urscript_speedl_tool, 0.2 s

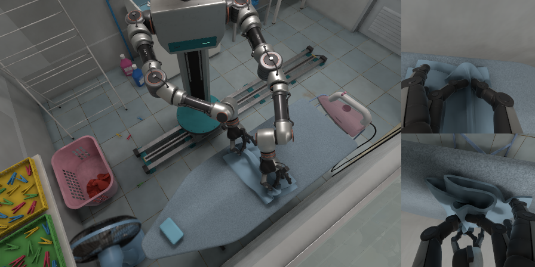R 133 988 432, 28 78 -56, 73 21 65, 0, tips 0 -16 144, 23 81 143, 0 1 139, -23 78 145. L 252 982 255, 17 73 -66, -86 -21 -46, 1, tips 0 12 143, 23 -78 145, 0 -6 141, -23 -84 142. Base. Camera 1913, -6 88 47, 100 7 0

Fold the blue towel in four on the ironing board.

speedl(in_tool([0.000, 0.000, 0.000, 0.00, 0.00, 0.00]), a=5) # right
rq_move(255) # right
set_thumb([0.000, 0.000, 0.000]) # right
set_index([0.000, 0.000, 0.000]) # right
set_middle([0.000, 0.000, 0.000]) # right
set_ring([0.000, 0.000, 0.000]) # right
speedl(in_tool([0.030, 0.011, -0.040, 0.00, 0.00, 0.00]), a=5) # left
rq_move(255) # left
set_thumb([0.000, 0.000, 0.000]) # left
set_index([0.000, 0.000, 0.000]) # left
set_middle([0.000, 0.000, 0.000]) # left
set_ring([0.000, 0.000, 0.000]) # left
set_base([0.000, 0.000, 0.00])
